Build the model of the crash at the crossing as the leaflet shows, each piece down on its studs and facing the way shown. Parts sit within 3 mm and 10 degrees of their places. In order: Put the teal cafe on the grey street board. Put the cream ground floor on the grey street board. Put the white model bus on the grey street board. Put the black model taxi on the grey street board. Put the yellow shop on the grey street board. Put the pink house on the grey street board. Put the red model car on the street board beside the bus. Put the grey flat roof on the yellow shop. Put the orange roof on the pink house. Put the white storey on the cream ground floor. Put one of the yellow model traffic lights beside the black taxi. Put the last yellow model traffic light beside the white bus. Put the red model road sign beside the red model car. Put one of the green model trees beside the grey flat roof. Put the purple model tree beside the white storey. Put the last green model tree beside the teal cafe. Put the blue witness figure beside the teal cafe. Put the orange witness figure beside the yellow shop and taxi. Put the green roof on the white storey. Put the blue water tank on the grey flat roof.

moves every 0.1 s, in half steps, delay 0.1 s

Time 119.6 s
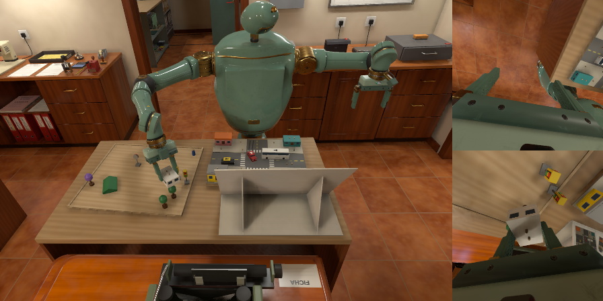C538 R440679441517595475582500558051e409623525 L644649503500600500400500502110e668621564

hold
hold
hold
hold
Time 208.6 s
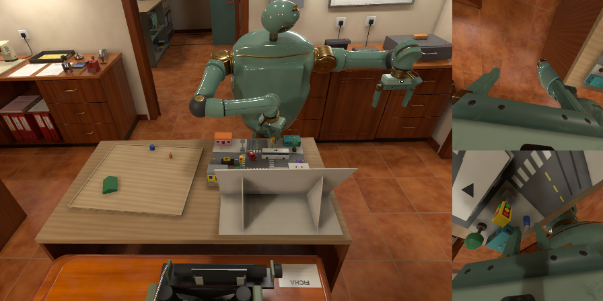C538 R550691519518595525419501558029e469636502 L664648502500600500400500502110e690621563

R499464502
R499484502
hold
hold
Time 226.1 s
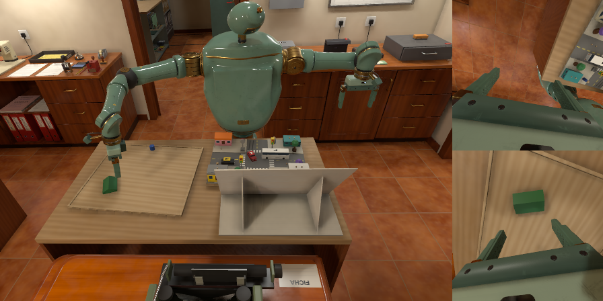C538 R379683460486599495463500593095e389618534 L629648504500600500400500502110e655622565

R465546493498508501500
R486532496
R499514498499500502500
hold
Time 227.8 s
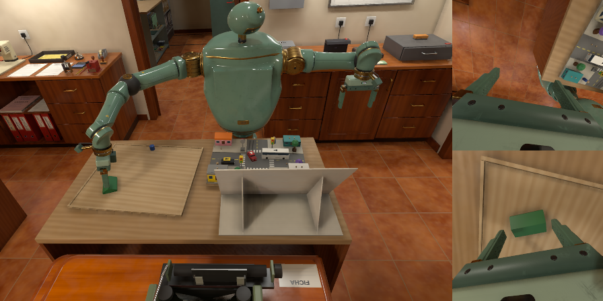C538 R369693458484599495470500595095e392623531 L629648504500600500400500502110e655622565

R500536500
R502542501
R502534501
R500520500
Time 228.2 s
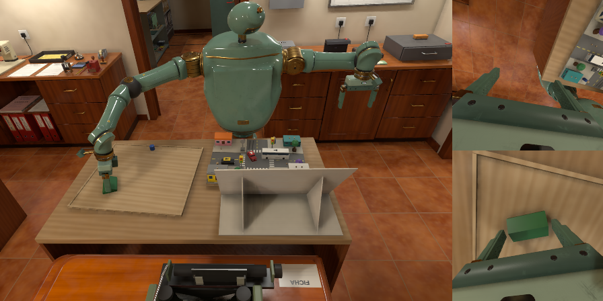C538 R369700458483599495470500595095e393627529 L629648504500600500400500502110e655622565

R499510502
hold
hold
R500498500500502500477
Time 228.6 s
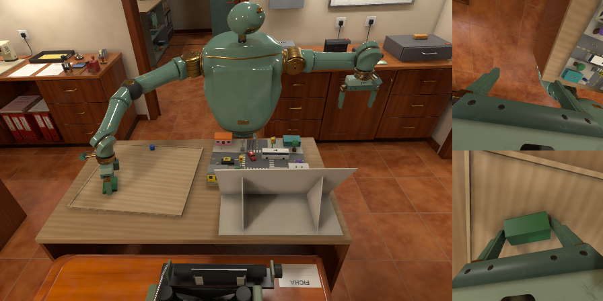C538 R369703458483598495470500595095e393628529 L629648504500600500400500502110e655622565

hold
R500498500500500500500
hold
hold
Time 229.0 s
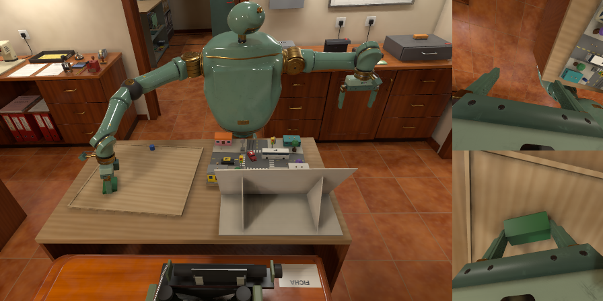C538 R369702458483598495471500596082e393628529 L629648504500600500400500502110e655622565

hold
R499488502
R499478502
R500472500
R502474501
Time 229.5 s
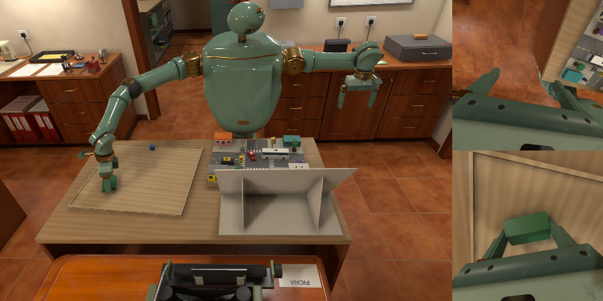C538 R369700458483598495471500596082e393627529 L629648504500600500400500502110e655622565

R502484501
hold
hold
hold
B499504500
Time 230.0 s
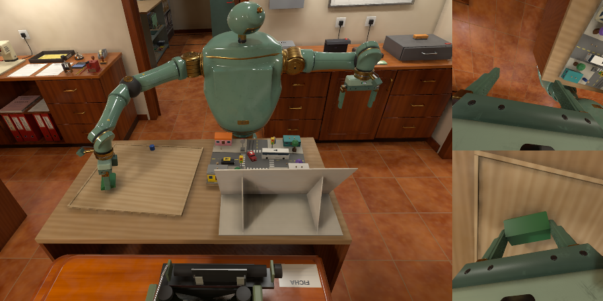C538 R369697458483599495471500596082e392625530 L629648504500600500400500502110e655622565

B497512500
B496521500
B494529500
R502496501 B492536499
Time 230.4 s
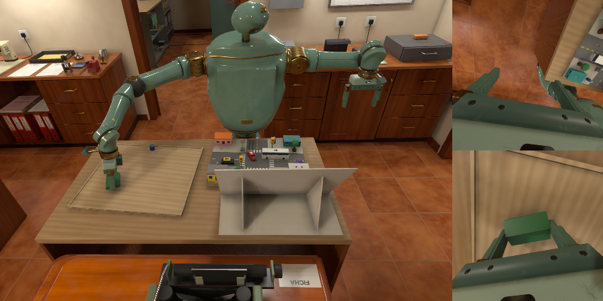C538 R376697460484599495471500596082e397625531 L635648505500600500400500502110e660621566

B491541499
B491546500
B490549500
B489551499
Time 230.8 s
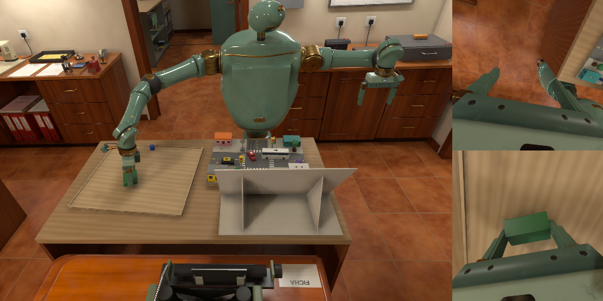C538 R393697463484599495471500596082e414625534 L654648508500600500400500502110e677621569

B489551499
B490549500
B490546500
B491541500
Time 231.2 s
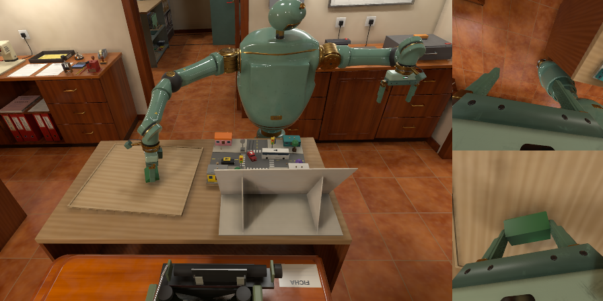C538 R415697467483598495471500596082e436625538 L675648512500600500400500502110e698622572

B493534499
B495527499
B496520500
B498511500
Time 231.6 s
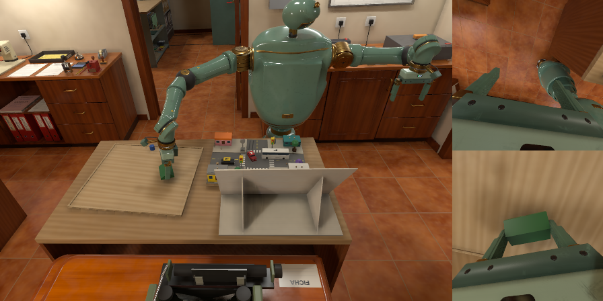C538 R429697470483598495471500596082e451625541 L689649514500600500400500502110e713622575

hold
hold
hold
hold
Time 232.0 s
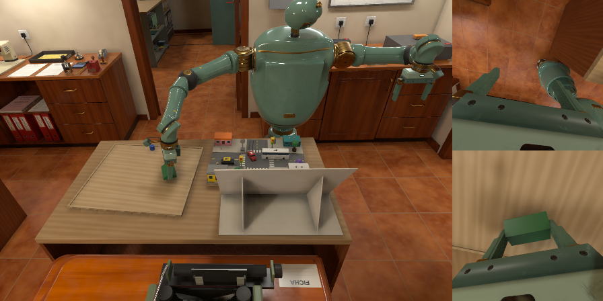C538 R430697470484599495471500596082e454625542 L690648514500600500400500502110e716622575

hold
R500484500
R500468500
R510440501500498500500
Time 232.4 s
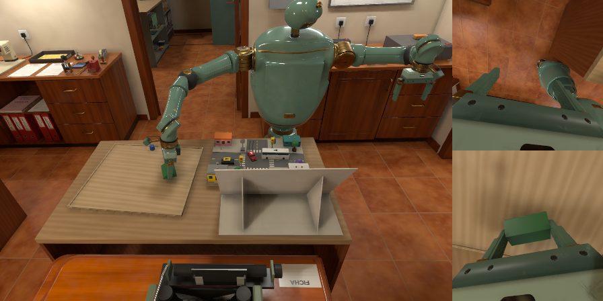C538 R430695470483599495471500596082e454625542 L690648514500600500400500502110e716622575

R523420500500494500500
R550420497500486500500
R577434491500480500500
R596456488500476500500
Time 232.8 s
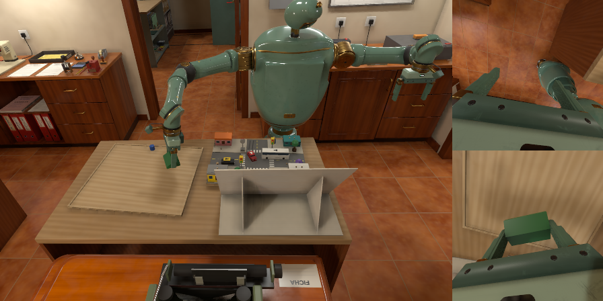C538 R438680469484598493464500593082e452618544 L690648514500600500400500502110e716621575

R604476488502474501500
R608490489502472501500
R611496487501472498500
R611498487501472498500
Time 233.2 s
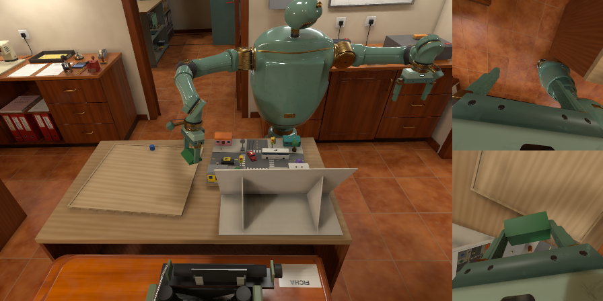C538 R460675466485598491447500585082e453615542 L690648514500600500400500502110e716621575

R611498487500472500500
R611498487500472500500
R611500487501472498500
R608500489501472498500
